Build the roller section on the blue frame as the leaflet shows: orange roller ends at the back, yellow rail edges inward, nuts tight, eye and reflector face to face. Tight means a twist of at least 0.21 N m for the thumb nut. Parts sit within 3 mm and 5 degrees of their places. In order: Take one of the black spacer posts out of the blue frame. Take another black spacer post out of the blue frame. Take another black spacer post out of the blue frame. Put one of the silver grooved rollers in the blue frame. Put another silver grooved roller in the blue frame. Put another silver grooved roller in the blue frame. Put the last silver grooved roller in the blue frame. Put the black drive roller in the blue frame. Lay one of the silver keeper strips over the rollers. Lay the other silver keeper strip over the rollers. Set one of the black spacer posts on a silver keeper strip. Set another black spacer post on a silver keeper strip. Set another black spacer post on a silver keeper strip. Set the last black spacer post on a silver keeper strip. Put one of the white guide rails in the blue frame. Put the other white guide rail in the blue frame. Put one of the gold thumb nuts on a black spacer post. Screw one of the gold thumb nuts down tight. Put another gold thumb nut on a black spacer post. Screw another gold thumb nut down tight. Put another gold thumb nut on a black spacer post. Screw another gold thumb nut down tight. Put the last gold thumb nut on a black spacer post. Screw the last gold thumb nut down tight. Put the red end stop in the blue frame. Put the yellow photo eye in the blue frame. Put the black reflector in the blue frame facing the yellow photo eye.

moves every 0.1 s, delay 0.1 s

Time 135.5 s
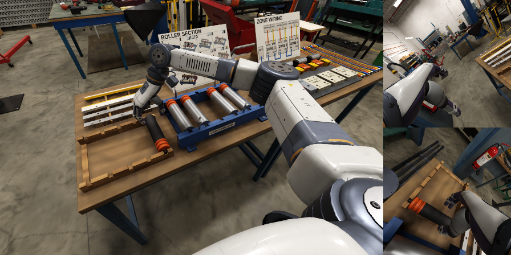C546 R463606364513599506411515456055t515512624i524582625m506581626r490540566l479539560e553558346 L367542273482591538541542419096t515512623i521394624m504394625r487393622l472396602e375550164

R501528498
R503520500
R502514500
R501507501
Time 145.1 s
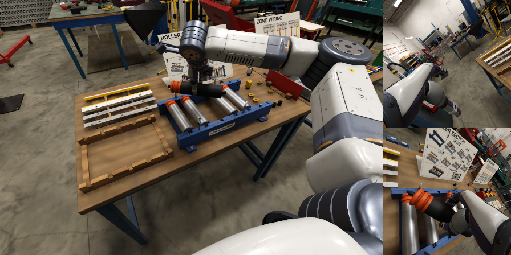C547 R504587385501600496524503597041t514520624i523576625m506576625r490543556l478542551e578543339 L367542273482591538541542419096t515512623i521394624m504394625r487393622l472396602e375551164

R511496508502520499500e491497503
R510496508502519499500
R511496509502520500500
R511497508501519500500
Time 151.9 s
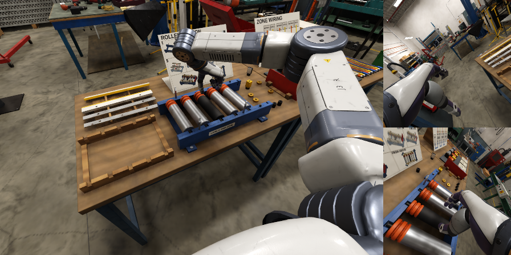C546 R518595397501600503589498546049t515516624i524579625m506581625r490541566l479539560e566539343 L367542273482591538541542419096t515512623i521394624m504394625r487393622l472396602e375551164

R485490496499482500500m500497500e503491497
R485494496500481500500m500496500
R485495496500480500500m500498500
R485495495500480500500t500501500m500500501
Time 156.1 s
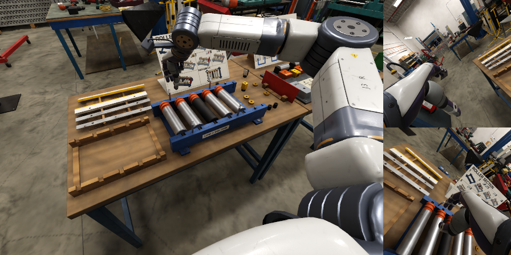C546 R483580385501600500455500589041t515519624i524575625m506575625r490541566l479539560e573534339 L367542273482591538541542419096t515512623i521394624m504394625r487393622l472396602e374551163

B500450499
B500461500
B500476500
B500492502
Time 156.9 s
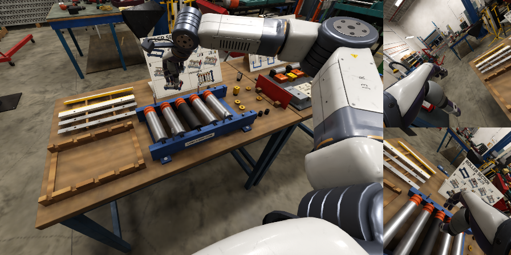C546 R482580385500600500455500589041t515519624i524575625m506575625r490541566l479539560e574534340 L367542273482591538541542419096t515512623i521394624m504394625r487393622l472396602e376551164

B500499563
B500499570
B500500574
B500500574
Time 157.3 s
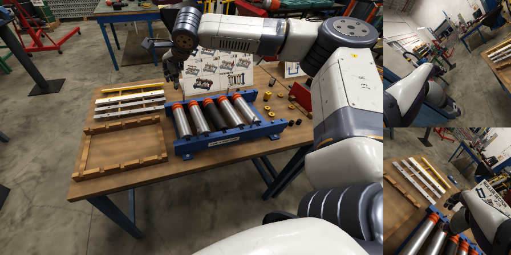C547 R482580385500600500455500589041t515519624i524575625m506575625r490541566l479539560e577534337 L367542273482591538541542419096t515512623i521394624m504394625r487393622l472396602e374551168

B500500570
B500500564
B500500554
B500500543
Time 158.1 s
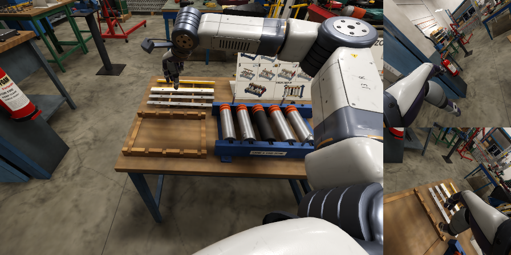C546 R482580385500600500455500589041t515519624i524575625m506575625r490541566l479539560e574534340 L367542273482591538541542419096t515512623i521394624m504394625r487393622l472396602e376551164

hold
hold
hold
R500503505500502500500
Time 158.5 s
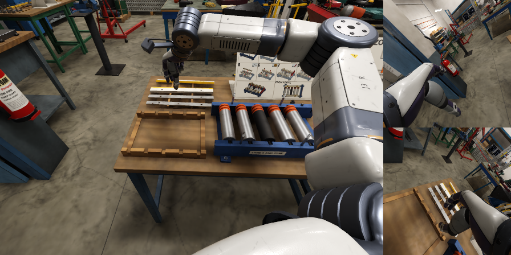C547 R482580385500600500455500589041t515519624i524575625m506575625r490541566l479539560e574534339 L367542273482591538541542419096t515512623i521394624m504394625r487393622l472396602e375551164

R501507510500505500500
R500512516500509500500
R500516520500511500500
R501521526500514500500
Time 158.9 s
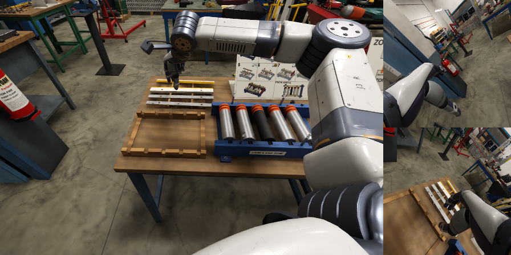C546 R482583389500600500463500593041t515519624i524575625m506575625r490541566l479539560e572535340 L367542273482591538541542419096t515512623i521394624m504394625r487393622l472396602e375551164

R503524531501517500500t500501500
R504526535501518500500m500499500
R504527536501519500500i500499500
R505531536500519500500e474511506
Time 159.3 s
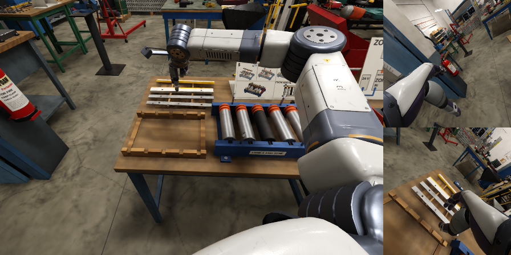C546 R484593402500600500485500599041t515519624i524575625m506575625r490541566l479539560e565539343 L367542273482591538541542419096t515512623i521394624m504394625r487393622l472396602e375551164

R504536533500517500500
R502540527501512500500
R500541519501507500500
R501536511501503500500
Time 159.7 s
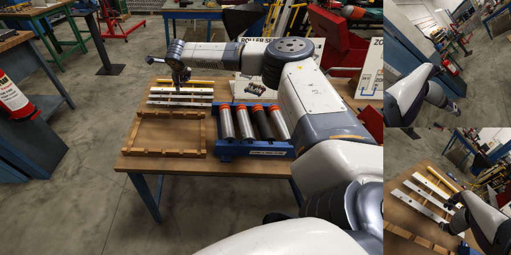C547 R485607414500600500505500600040t515519624i524574625m506574625r490541566l479539560e555545345 L367542273482591538541542419096t515512623i521394624m504394625r487393622l472396602e375551164

R501530506
R500522503e495508501
R499515501 Le501499499
R499507500
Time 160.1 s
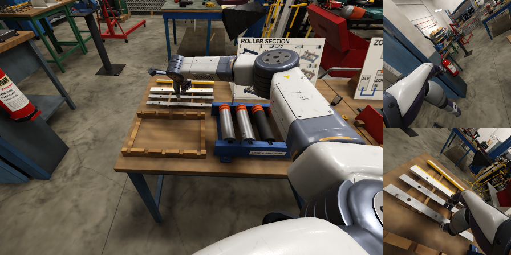C547 R485619417500600500507500600040t515519624i524574625m506574625r490541566l479539560e552552346 L367543273482591538541542419096t515512623i521394624m504394625r487393622l472396602e375551164

hold
hold
hold
hold
R500506500
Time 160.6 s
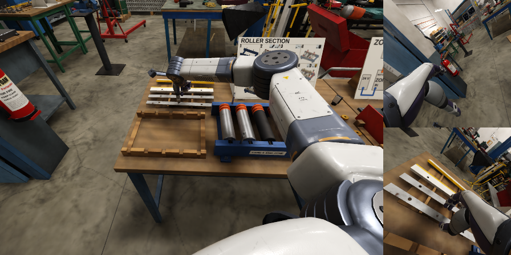C546 R485619417500600500507500600040t515519624i524574625m506574625r490541566l479539560e551552346 L367542273482591538541542419096t515512623i521394624m504394625r487393622l472396602e375551164

R499513501
R499516501499501500500e494505500
R500515502
R500515501
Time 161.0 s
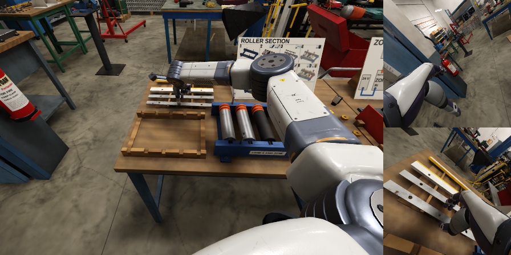C547 R485624417500600500508500600040t515519624i524574625m506574625r490541566l479539560e550555346 L367542273482591538541542419096t515512623i521394624m504394625r487393622l472396602e375551164

R501515501
R500509501
hold
hold
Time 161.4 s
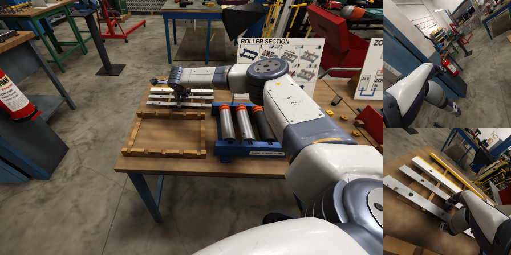C547 R485629417500600500508500600040t515519624i524574625m506574625r490541566l479539560e549557346 L367542273482591538541542419096t515512623i521394624m504394625r487393622l472396602e376551164

hold
R501503499
R501505498
R501505499
R501502500
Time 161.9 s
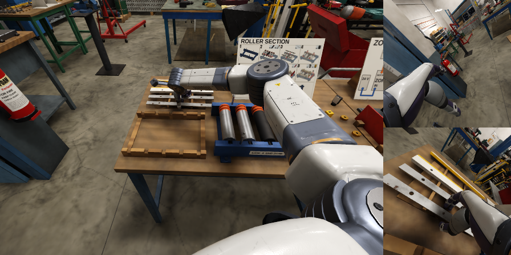C546 R485630417500600500508500600039t515519624i524574625m506574625r490541566l479539560e549558346 L367542273482591538541542419096t515512623i521394624m504394625r487393622l472396602e376551164

hold
hold
hold
R500500500
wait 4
R500499500
R501497500
hold
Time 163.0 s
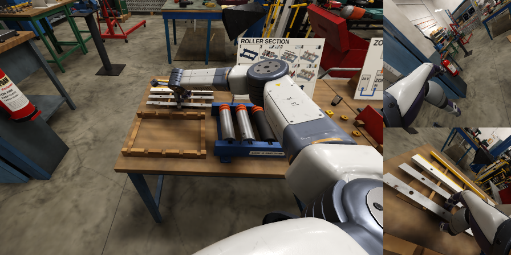C546 R485631417500600500508500600039t515519624i524574625m506574625r490541566l479539560e549558346 L367542273482591538541542419096t515512623i521394624m504394625r487393622l472396602e376551164

hold
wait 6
Rt500504500i500495500m500495500
Rt500505500
Ri500495500m500495500
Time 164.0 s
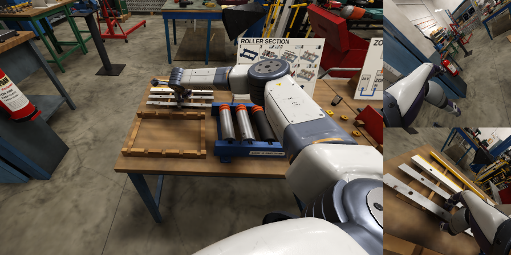C546 R486630417500600500508500600038t515520624i524573625m506573625r490541566l479539560e550558346 L367542273482591538541542419096t515512623i521394624m504394625r487393622l472396602e376551164

Rt500504500i500495500m500495500
Rt500504500i500495500m500495500
Rt500504500i500495500m500495500
Rt500504500i500495500m500495500
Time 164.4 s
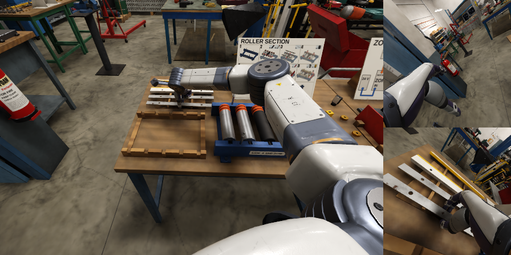C546 R486630417500600500508500600024t515526624i524565625m506566625r490541566l479539560e550558346 L367542273482591538541542419096t515512623i521394624m504394625r487393622l472396602e376551164

Rt500505500i500495500m500495500
Rt500503499i500498499m500499499
Rt501511497i499496498m500496498r500500498l500500498
Rt501519494i499492497m500493496r500500497
Rt502520493i499491497m499491496l501500497
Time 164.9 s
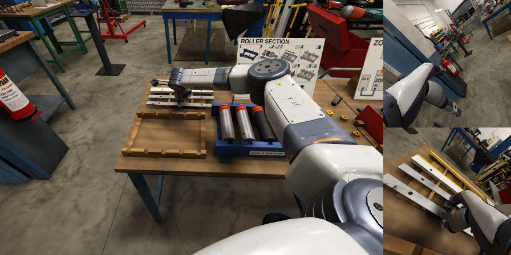C546 R486630417500600500508500600021t515528624i524563625m506563625r490541566l479539559e550558346 L367542273482591538541542419096t515512623i521394624m504394625r487393622l472396602e376551164

Rt501520494i499490497m499490496r500500497
Ri498490497r500500497l501500497
hold
Rt502519494r499500497l500500498
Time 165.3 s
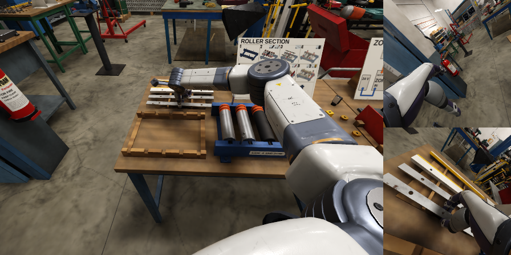C547 R486630417500600500508500600019t515529624i524563625m506563625r491540562l480539555e549558346 L367542273482591538541542419096t515512623i521394624m504394625r487393622l472396602e376551164

Rr499500497l500500498
hold
Rr500501497l500501498
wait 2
Rr500501499l500501499
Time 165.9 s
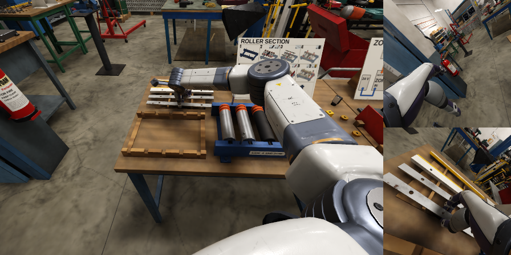C547 R486630417500600500508500600019t515529624i523563625m506563625r490541557l479540552e549558346 L367542273482591538541542419096t515512623i521394624m504394625r487393622l472396602e376551164

hold
R500498500
R500494500r500501499l500501499
R499491500
R499489500
R499486500
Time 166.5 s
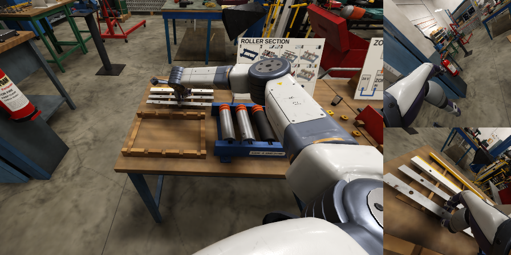C547 R486628417500600500508500600019t515529624i523563625m506563625r490542556l478542551e550557346 L367542273482591538541542419096t515512623i521394624m504394625r487393622l472396602e376551164

R499480500
R500475500e502486500
R500473499 Le499502502
R500477498e503487500
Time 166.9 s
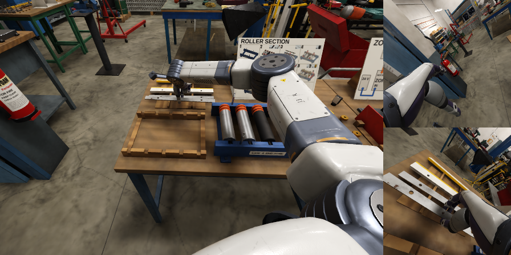C547 R485623417500600500508500600019t515529624i523563625m506563625r490542556l478542551e551554346 L367543273482591538541542419096t515512623i521394624m504394625r487393622l472396602e376550163

R500488498 Le497507504
R500493501
hold
hold
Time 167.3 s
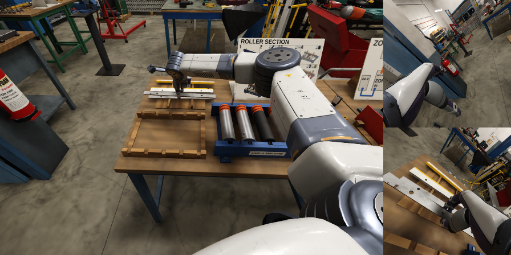C546 R485615417500600500508500600018t515529624i523563625m506563625r490542556l478542551e552551346 L367542273482591538541542419096t515512623i521394624m504394625r487393622l472396602e375551164

hold
hold
hold
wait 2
R501493499
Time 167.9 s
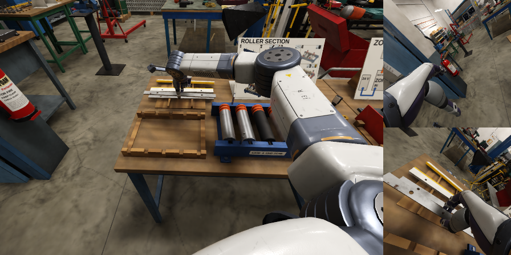C547 R485615417500600500508500600018t515529624i523563625m506563625r490542556l478542551e552551346 L367542273482591538541542419096t515512623i521394624m504394625r487393622l472396602e375551164

R501486499e502490499
R502477498 Le500500500
R502471497
R506461496
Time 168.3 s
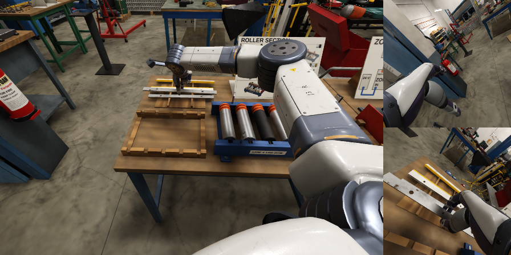C547 R486608416500600500508500600018t515529624i523563625m506563625r490542556l478542551e553547345 L367542273482591538541542419096t515512623i521394624m504394625r487393622l472396602e375551164

R513459494
R526464492
R539477489
R549489489499499500500t500519494m500492497r499501500
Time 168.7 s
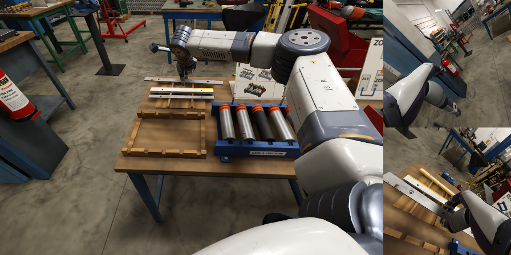C546 R493594414500600500508500600014t516531624i523561625m506561624r490542556l478542551e560541344 L367542273482591538541542419096t515512623i521394624m504394625r487393622l472396602e376551164

R553495489t501510497i500495499m500496499
R553499490499499500500t500505499i500496499m500496499
R552499490500499500500i500495499m500496499e546502481
R553500491500499500500t501506498i499494498m500496499
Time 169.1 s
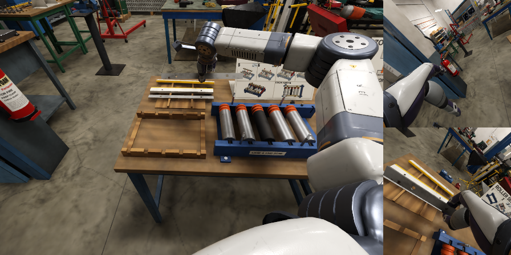C547 R511593410500600499507501600000t516544620i523555623m506554622r490543556l478542551e579541339 L367542273482591538541542419096t515512623i521394624m504394625r487393622l472396602e375551164

R554501490499499500500t501507498m500496499
R554502490499499500500t501508497i499494499
R553502490t501508497m500496499
R552500490500499500500t501508497i499493498
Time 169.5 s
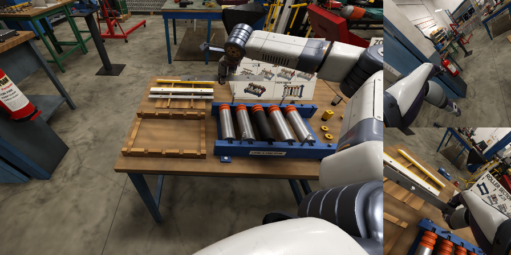C547 R535593405500600499505501600000t516545621i523553624m506552622r490543556l478542551e597543329 L367542273482591538541542419096t515512623i521394624m504394625r487393622l472396602e375551164

R551497490t501509497m500495499
R551497491499499500500t501510496
R550499492499499500500i499493498m499495498
R548499492t501511496
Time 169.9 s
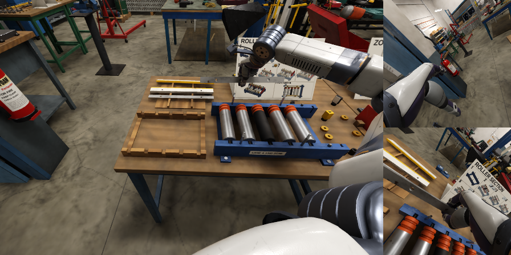C546 R553593402500600499504501600000t516545621i523553624m506551623r490543556l478542551e610548318 L367542273482591538541542419096t515512623i521394624m504394625r487393622l472396602e375551164

R543500491500499500500
R533505493i498492497m500495498
R523512496
R512515499t501512495
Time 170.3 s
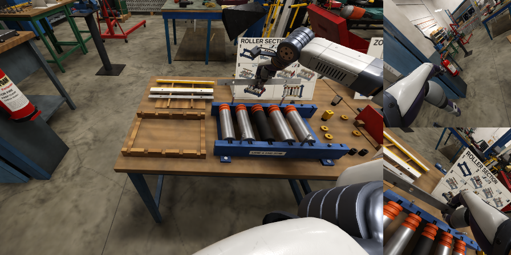C546 R571594399499600499503501600000t516545622i524552624m506551623r490543556l478542551e618551308 L367542273482591538541542419096t515512623i521394624m504394625r487393622l472396602e375551164

R504514500m500494497
R500508500i498492497
hold
hold
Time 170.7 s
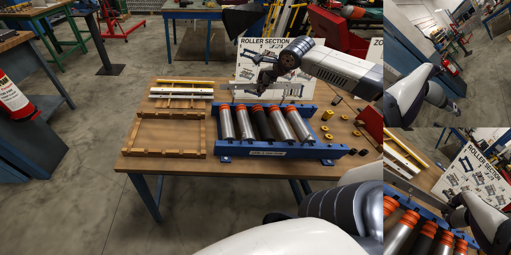C547 R573598398499600498503502600000t516545622i524552625m506550623r490543556l478542551e620552306 L367542273482591538541542419096t515512623i521394624m504394625r487393622l472396602e375551164

hold
hold
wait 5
R499498500
R498496500
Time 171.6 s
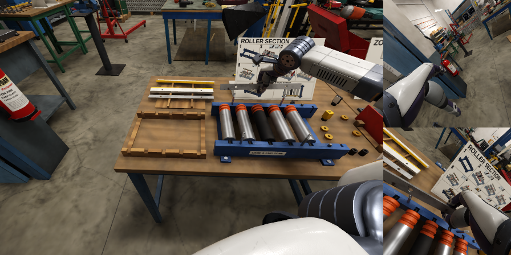C546 R573598398500600498503502600000t516545622i524551625m506550623r490543556l478542551e620552306 L367542273482591538541542419096t515512623i521394624m504394625r487393622l472396602e375551164

R496494501
R494493501
R490494502
R487495502
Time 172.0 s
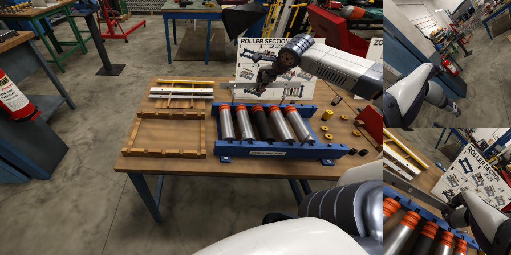C546 R571597399500600498503502600000t516545622i524551625m506550623r490543556l478542551e619552307 L367542273482591538541542419096t515512623i521394624m504394625r487393622l472396602e375551164

R483497503
R480499503
R476500504
R474500505500501500500e488492515
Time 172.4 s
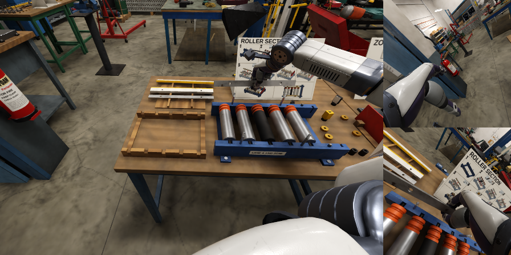C546 R565595400500600498503502600000t516545622i524551625m506550623r490543556l478542551e617551310 L367542273482591538541542419096t515512623i521394624m504394625r487393622l472396602e375551164

R472500507
R470499508501501500500
R469501507
R468500507e481492519
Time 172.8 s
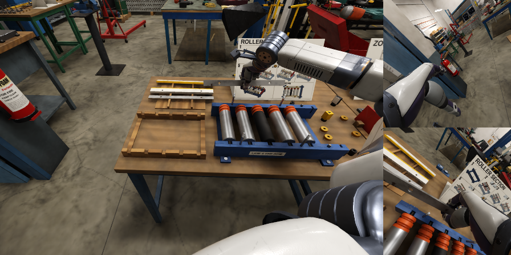C546 R554596402500600499504501600000t516545622i524551625m506550623r490543556l478542551e611549317 L367543273482591538541542419096t515512623i521394624m504394625r487393622l472396602e376551164

R468500506500501500500 Le499503502
R468499506e479491518
R469501505
R469500505501501500500
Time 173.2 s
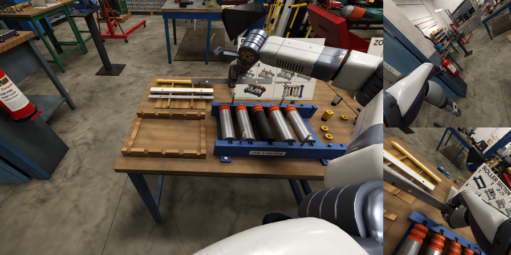C547 R542596405500600499505501600000t516545622i524551625m506550623r490543556l478542551e603545325 L367542273482591538541542419096t515512623i521394624m504394625r487393622l472396602e375551164

R468501505
R468499507
R467498507
R468499506500501500500
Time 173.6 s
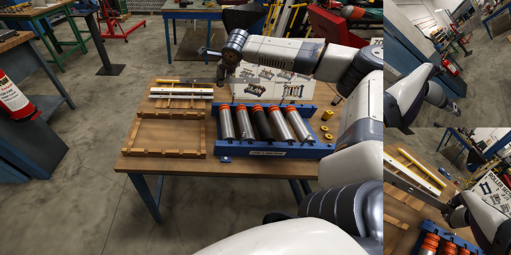C546 R529596407500600499506501600000t516545622i524551625m506550623r490543556l478542551e594543331 L367542273482591538541542419096t515512623i521394624m504394625r487393622l472396602e375551164

R468500505
R468500505e472494513
R468500506501501500500
R468499507
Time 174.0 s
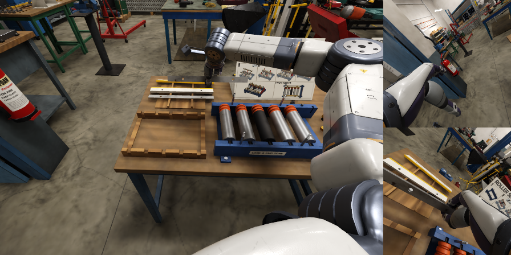C547 R518596409500600499507501600000t516545622i524551625m506550623r490543556l478542551e584542337 L367542273482591538541542419096t515512623i521394624m504394625r487393622l472396602e375551164

R468500506
R468500505
R469499505500501500500
R469499507
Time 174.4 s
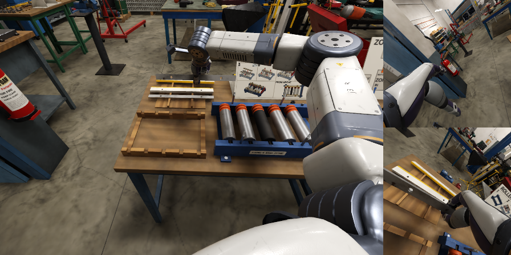C547 R505596412500600500508500600000t516545622i524551625m506550623r490543556l478542551e572541341 L367542273482591538541542419096t515512623i521394624m504394625r487393622l472396602e375551164

R469502507501501500500
R469506507e467501506
R474514506
R479521505
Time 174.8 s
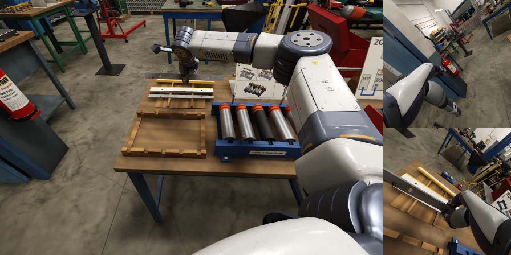C546 R491597415500600500509500600000t516545622i524551625m506550623r490543556l478542551e560541344 L367542273482591538541542419096t515512623i521394624m504394625r487393622l472396602e375551164

R487528504
R493529503
R497529501
R500527501
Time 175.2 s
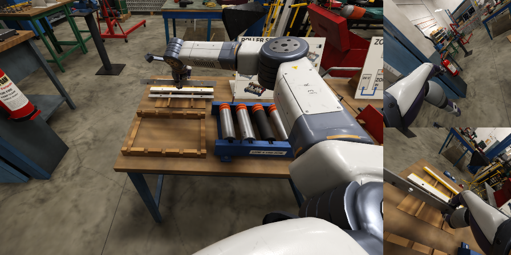C547 R485605416500600500509500600000t516545622i524551625m506550623r490543556l478542551e552546346 L367541273482591538541542419096t515512623i521394624m504394625r487393622l472396602e375551165

R500525500e496509501
R501523500 Le501497498
R501519500
R501516500
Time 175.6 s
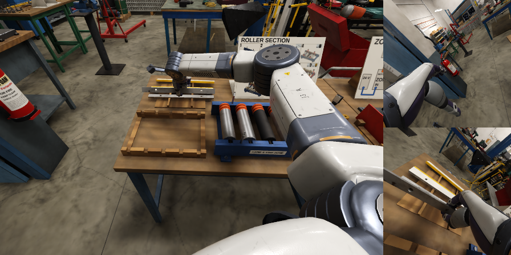C547 R485617417500600500509500600000t516545622i524551625m506550623r490543556l478542551e551550346 L367542273482591538541542419096t515512623i521394624m504394625r487393622l472396602e375551164

R500514500
R499511501
R499508501
R500505500
